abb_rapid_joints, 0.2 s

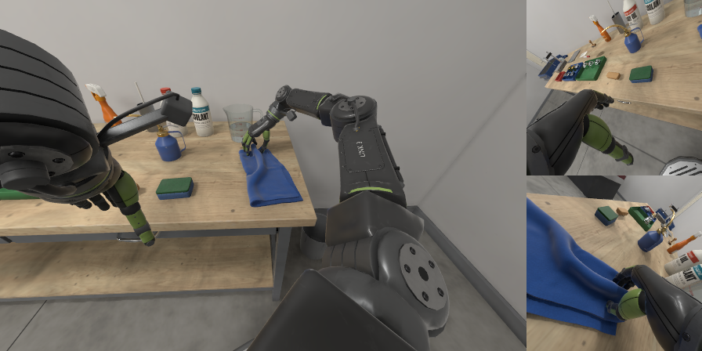R joints -61 119 44 48 152 -77 -83, 512 -506 24, 2 1 -100, 54 84 2, 40, tips 15 36 124, 21 92 125, 4 90 125, -12 92 121, -28 49 109. L joints 128 10 -87 110 -88 93 -79, 358 -55 165, 0 0 -100, -100 0 0, 96, tips 15 12 123, 21 -106 124, 4 -106 125, -13 -107 122, -28 -104 102. Torso joints 315. Head -47 39. Camera 81 -66 395, 53 -57 -63, -73 -68 0
T_ROB_R: MoveAbsJ [-61.3,119.2,44.1,48.5,151.7,-76.8,-83.1], vmax, fine, tool0;
T_ROB_R: g_MoveTo 40.1;
T_ROB_R: Set_thumb [14.6,36.2,124.1];
T_ROB_R: Set_index [20.8,92.2,125.2];
T_ROB_R: Set_middle [4.4,90.3,125.3];
T_ROB_R: Set_ring [-12.2,92.2,121.4];
T_ROB_R: Set_little [-28.1,49.4,109.3];
T_ROB_L: MoveAbsJ [128.1,9.8,-86.6,110.2,-87.7,93.0,-79.5], vmax, fine, tool0;
T_ROB_L: g_MoveTo 96.0;
T_ROB_L: Set_thumb [15.0,12.0,123.1];
T_ROB_L: Set_index [21.1,-105.6,124.2];
T_ROB_L: Set_middle [3.9,-106.2,125.3];
T_ROB_L: Set_ring [-12.6,-106.9,121.5];
T_ROB_L: Set_little [-28.2,-104.4,102.2];
Set_torso [314.8];
Set_head [-47.2,38.8];

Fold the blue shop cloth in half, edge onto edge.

T_ROB_R: MoveAbsJ [-61.1,119.4,44.1,49.4,151.4,-76.9,-83.0], vmax, fine, tool0;
T_ROB_R: g_MoveTo 34.3;
T_ROB_R: Set_thumb [15.4,37.3,124.0];
T_ROB_R: Set_index [20.8,86.6,125.2];
T_ROB_R: Set_middle [4.4,85.4,125.2];
T_ROB_R: Set_ring [-12.2,87.2,121.4];
T_ROB_R: Set_little [-27.9,50.1,109.3];
T_ROB_L: MoveAbsJ [128.2,9.8,-86.6,110.3,-87.7,93.0,-79.4], vmax, fine, tool0;
